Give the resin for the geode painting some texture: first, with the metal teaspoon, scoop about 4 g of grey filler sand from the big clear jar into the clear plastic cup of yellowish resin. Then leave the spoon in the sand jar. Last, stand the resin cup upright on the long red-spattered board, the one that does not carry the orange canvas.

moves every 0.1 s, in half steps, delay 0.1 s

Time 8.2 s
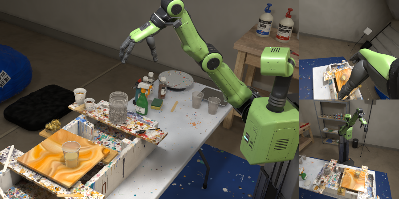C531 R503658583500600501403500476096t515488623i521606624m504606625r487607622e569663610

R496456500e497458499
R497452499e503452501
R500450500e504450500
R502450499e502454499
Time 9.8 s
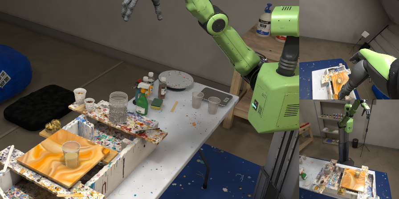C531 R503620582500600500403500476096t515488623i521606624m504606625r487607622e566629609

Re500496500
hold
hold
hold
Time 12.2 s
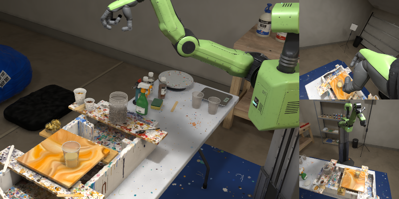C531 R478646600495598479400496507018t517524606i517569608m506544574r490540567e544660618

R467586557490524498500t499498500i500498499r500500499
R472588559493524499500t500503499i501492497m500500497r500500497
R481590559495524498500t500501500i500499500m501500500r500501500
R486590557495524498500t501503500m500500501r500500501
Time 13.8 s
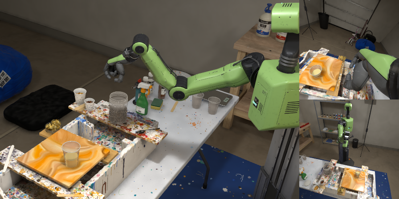C531 R477721645490598481425505566012t517528606i518566608m507543575r490540566e550724647

R534586550506518495500
R536586550506518495500
R539586551507518497500
R540586550508516498500
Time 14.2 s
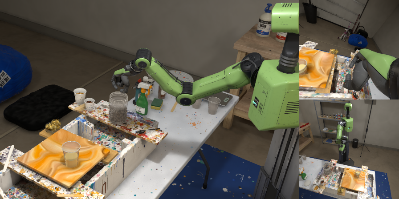C531 R484739656491599487435504576012t517528606i518566608m507543575r490540566e560735656

R543584551508516498500
R543584551508516498500
R545582550508514498500
R547582549508512498500
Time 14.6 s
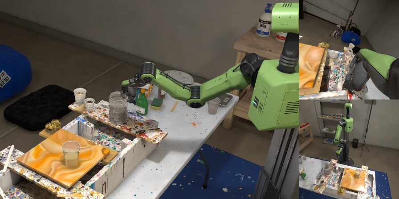C531 R493757667490599494445500583012t517528606i518566608m507543575r490540566e573744666

R547580551509512500500
R549580550507512501500
R551580549508510503500
R553578548506508504500
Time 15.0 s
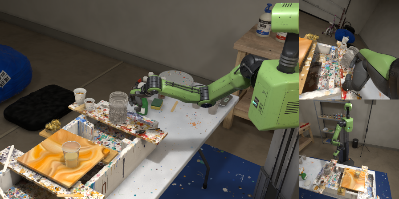C531 R504777679489599501453494588012t517528606i518566608m507543575r490540566e591749677

R556576549506508504500
R558576550504508505500
R559576548502506505500
R564572548502504504500
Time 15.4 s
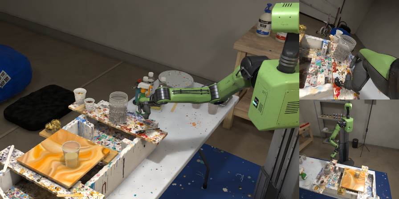C531 R515791689486599504457490590012t517528606i518566608m507543575r490540566e602749684

R567570546500504504500
R570566547498504505500
R563556542498502505500
R549542530497500503500
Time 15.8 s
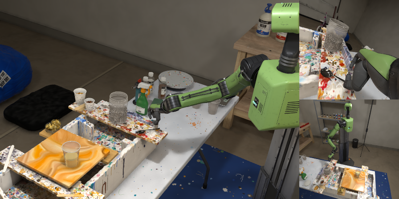C531 R529806699483598504460489591012t517528606i518566608m507543575r490540566e616745692

R530524517
R513510505
hold
R499500498
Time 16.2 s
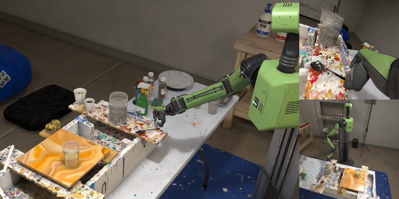C531 R534810702482598503460490591012t517528606i518566608m507543575r490540566e622741696

hold
R499508498497500499500
R498522492495500498500
R498530490495500498500
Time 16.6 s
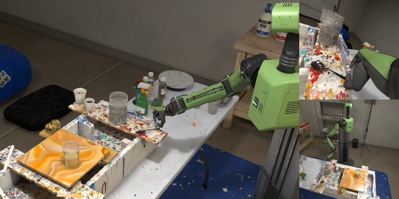C531 R534812702482598502460491591012t517528606i518566608m507543575r490540566e622742695

R498530490495500498500
R498526492497500497500
R500518496497500497500
R499514498
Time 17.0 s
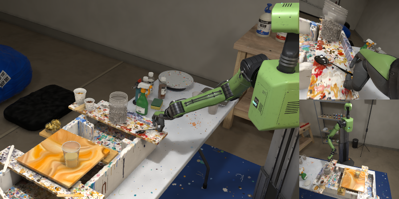C531 R534818700485599498460495591012t517528606i518566608m507543575r490540566e621747690

R500512500
R501508502
R501504502
hold
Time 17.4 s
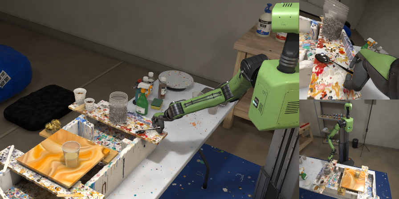C531 R534820700485599497460496591012t517528606i518566608m507543575r490540566e621747690

hold
R501502502t500504501i500495500
hold
Ri501495500
Ri501495500
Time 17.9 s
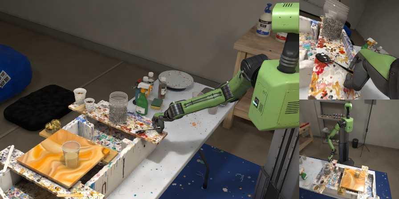C531 R534820700485599497460496591007t517531606i518562608m507543575r490540566e621748689

Rt500502501i500495500
Rt500502501i500495500
Rt500503501i500495500
Rt500504500i501495499
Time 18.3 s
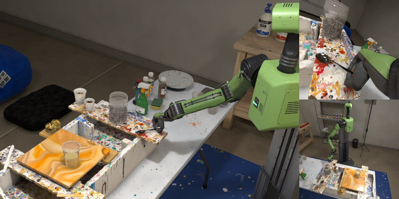C531 R534820700485599497460496591002t517533606i518557608m507543575r490540566e621748689

hold
Rt500499500i500499499
Rt500502499i500497498m500500498r500500499
Ri501496498m500500497r500500497
Rt501503499m500500497
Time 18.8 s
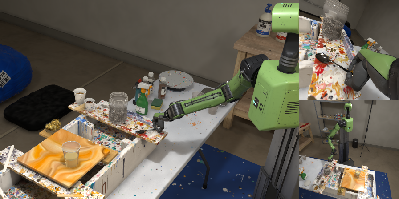C531 R534820700485599497460496591000t517535606i519553608m507544573r490540565e621748689

Rm500500497r500500497
Rt500503499m500500497r500501497
Rm500500497
hold
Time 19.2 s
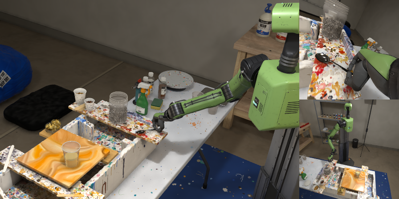C531 R534820700485599497460496591000t518535606i520553608m507544569r490541561e621747689

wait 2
R502500504
R501498506502500499500
R500492504
R501486502503500501500
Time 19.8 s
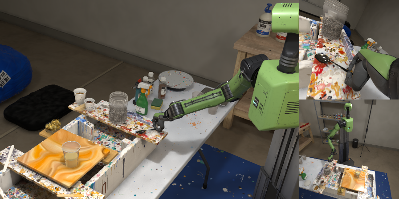C531 R534819700485599498460496591000t518535606i520553608m507544568r490541560e621747690

R502480499t500504498i500496498m500501499r500501499
R501478497503500501500t501505498i500495498m500501498r500501498
R499476498503500501500
R500474500503500503500t501507496i501494497m500500498r500500498
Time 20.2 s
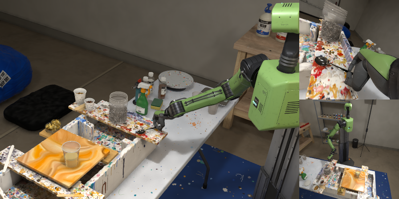C531 R534815701484599500460494591000t517535607i519552608m507544567r490542559e621745692

R500470500503500503500
R500470500505500502500t501508496m500500497r500501498
R499480498
hold
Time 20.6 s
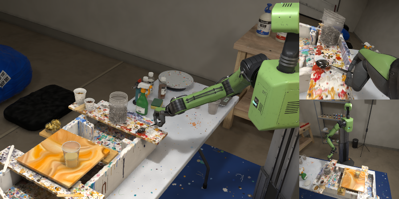C531 R534810701482598502460491591000t517535607i519552608m507544565r490542557e621742695

hold
hold
R498502496497512499500
R498504490495524498500
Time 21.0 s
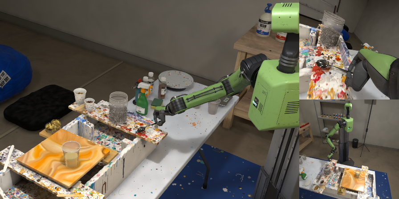C531 R534809701483598503460490591000t517535607i519552608m507544563r490543556e621742695

R497504484495530498500
R496506482494528496500
R498514486494524496500
R499520487493516499500
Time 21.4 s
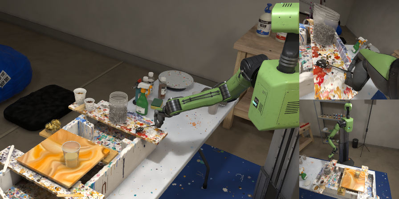C531 R533811697485599501482496598000t517535607i519552608m507544563r490543556e616749688

R500524496496506500500
R501524502497498499500
R502522504497496499500t502509495i501495498m500501500r500500499
R501520502
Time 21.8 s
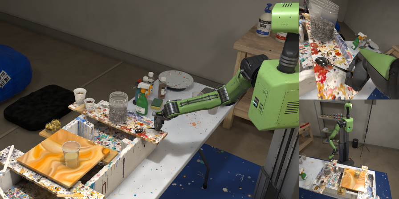C531 R533816697486599499483499599000t517535607i519552608m507545563r490543556e616751685

R500518500497500499500
R499516498
R499510498
R499504498500500500500
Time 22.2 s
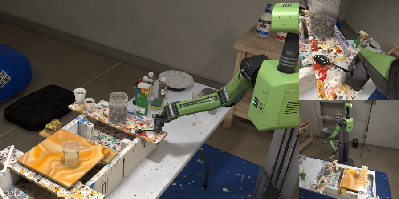C531 R533819697486599497483501599000t518535607i519552608m507545563r490543555e615752684

hold
R500500500
Rt501507496i501496498
Rt500502499i500499500
Rt500499500i500501500
Rt500498500i500502500
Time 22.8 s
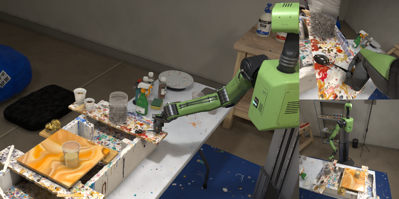C531 R533819697486599497483501599000t518534607i519552608m507545563r490543555e615752684

Rt500496500i499504500
Rt500495500i499507500m500500501r500500501
Rt499492500i498512500m500499505r500499505
Rt500497500m500498507
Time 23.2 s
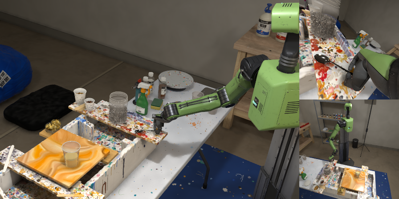C531 R533819697487599497483501599005t518531607i519557608m507545563r490543556e615752684

Rm499498508r500499505
Rm499500506r500499505
Rr500499505
Rr500499503
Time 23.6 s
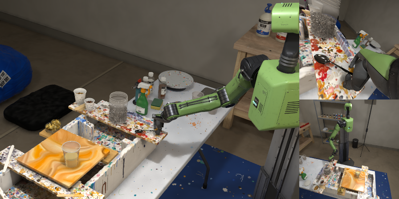C531 R533819697487599497483501599012t518528607i517566608m506543573r490541563e615752684

Rm500500501r500499502
hold
hold
R503502497500492500500
R504504494500486500500
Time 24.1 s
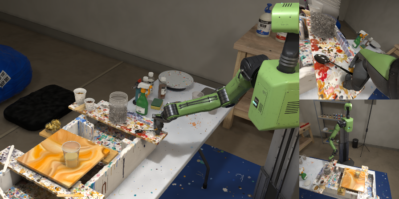C531 R533819697487599497483501598013t518528607i517567608m506543574r490540566e615752684

R504504494500488500500
Rt499500500
Ri500499500
hold
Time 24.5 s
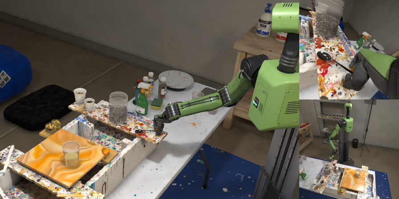C531 R534820696487599496476500597012t518528606i517566608m506544574r490540566e617751685

R500502500t500504500i501496500
Ri501495500
Rt500504500i500495500
Ri500495500
Rt500502500i500495500
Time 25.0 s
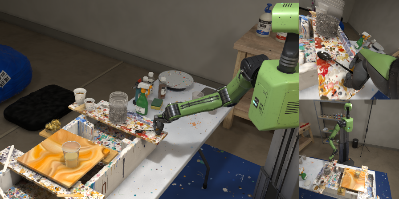C531 R534820695487599496476501597006t518532606i518562608m506544574r490540566e617751684

Rt500502500i501495500
Rt500503500i501495500
Rt500503500i501495500
Rt500503500i500495500
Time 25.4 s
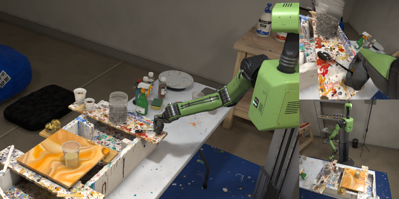C531 R534820696487599496476501597000t518535606i519555608m506544574r490540566e617751684

Rt500498500i499500500
Rt500501499i500498499m500500499r500500499
Rt501502498i501497498m500500497r500500497
Rt500503499
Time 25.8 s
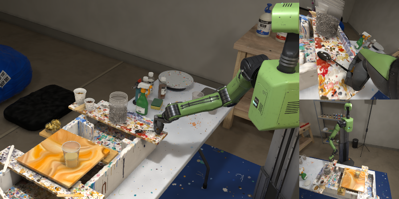C531 R534820696487599496476501597000t518535606i519554607m506544573r490540566e617751684

Rt500504499i500496499m500500497r500500497
Rm500500497r500500497
Rm500500497
hold
